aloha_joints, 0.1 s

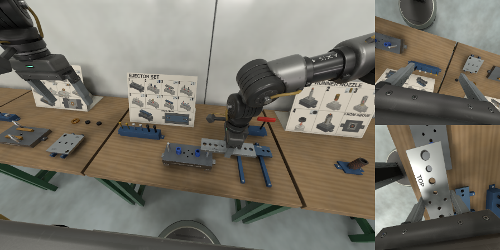R joints 116 18 -110 123 -68 15 -74, 429 -126 158, 0 0 -100, 100 -5 0, 58. L joints -15 142 28 112 -69 46 142, 420 394 361, 0 0 -100, 0 100 0, 110. Torso joints 734. Base. Camera 132 7 581, 69 6 -72, 9 -100 0
[-0.265, 2.481, 0.490, 1.963, -1.206, 0.807, 2.480, 1.00, 2.022, 0.315, -1.916, 2.140, -1.179, 0.259, -1.289, 0.53, 0.734, 0.000, 0.000, 0.000]

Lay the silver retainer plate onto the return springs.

[-0.260, 2.481, 0.489, 1.962, -1.209, 0.811, 2.477, 1.00, 2.022, 0.205, -1.890, 2.055, -1.172, 0.290, -1.254, 0.45, 0.732, 0.000, 0.000, 0.000]
